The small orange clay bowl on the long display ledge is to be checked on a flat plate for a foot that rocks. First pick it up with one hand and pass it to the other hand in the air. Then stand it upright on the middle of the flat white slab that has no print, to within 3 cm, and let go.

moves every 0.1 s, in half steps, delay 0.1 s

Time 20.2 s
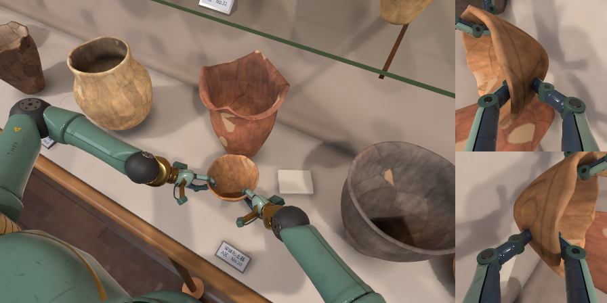C554 R510655326458565564464424554000t500497595i500507596e544603242 L490655334579561508440579494000t500504595i500494596e398613352

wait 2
L497500499t500489495i500521486
Lt500500499i500501500
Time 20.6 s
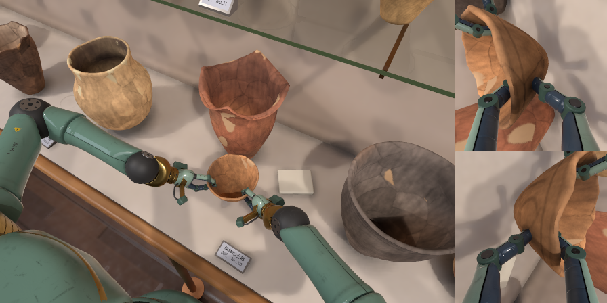C554 R510655326458565564464424554000t500497595i500507596e544603242 L490655334579561508440579494000t500504595i500494596e398613352

R496496497500500500500 Lt500502500i500498500
L499498498t500504500i500496500
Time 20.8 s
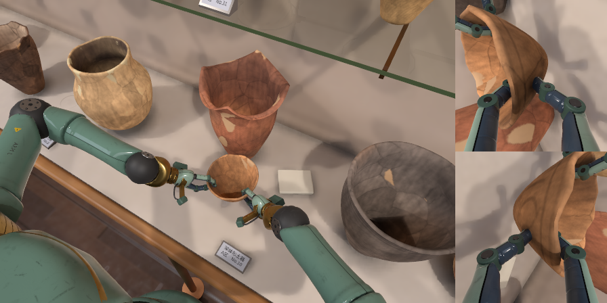C554 R510655326458565563464424554000t500497595i500507596e544603242 L490655334579561508440580494001t500505596i500493597e398614352

Lt500510500i500491499
Lt500525500i500478500
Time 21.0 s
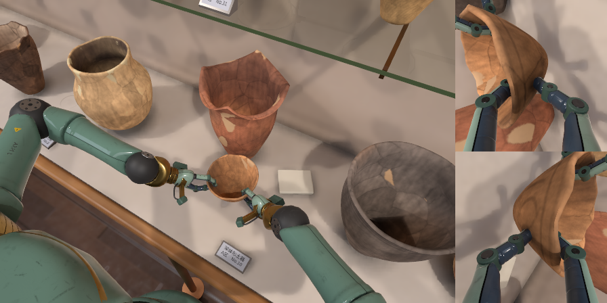C554 R510654326458565563464424554000t500497595i500507596e544602242 L490655334579561508440580494005t500507596i500491597e398614352

Lt500523500
Lt500514500
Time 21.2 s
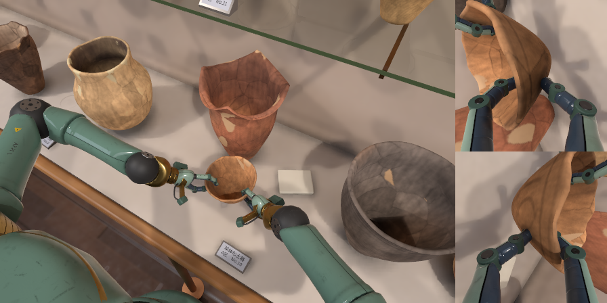C554 R510654326458565563464424554000t500497595i500507596e544602242 L490655334579561508440580494023t500518596i500483597e398614352

Lt500504500
hold
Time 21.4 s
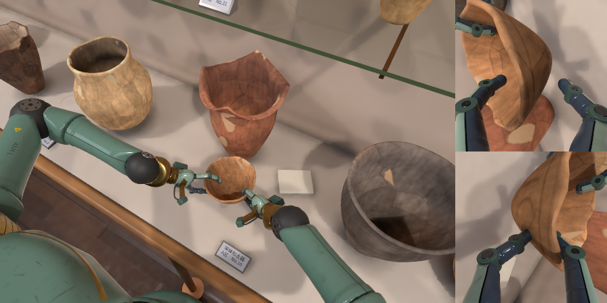C554 R510654326458565563464424554000t500497595i500507596e544602242 L490655334579561508440580494048t500531596i500472597e398614352

L495494498
L493486499
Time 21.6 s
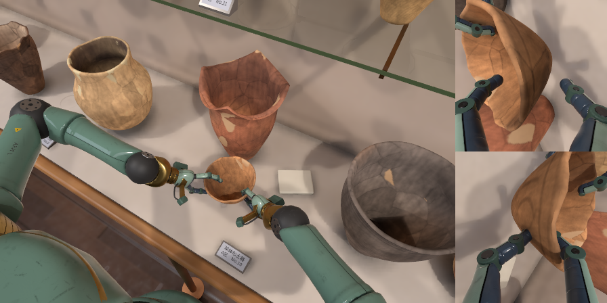C554 R510654326458565563464424554000t500497595i500507596e544602242 L490655334579561508440580494050t500531596i500470597e398614352

L486476498
L479462497
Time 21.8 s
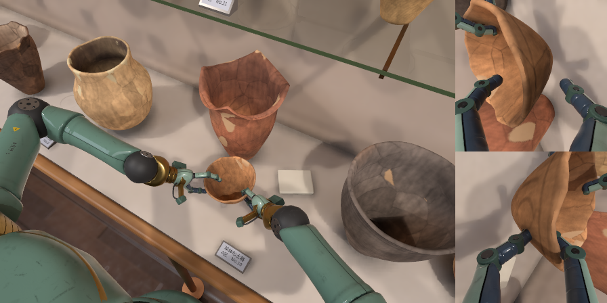C554 R510654326458565563464424554000t500497595i500507596e544602242 L489654334579561508440580494051t500531596i500470597e398613352

R498498496500502500500i500467470 L469448496
R502498495500506500500 L459438494
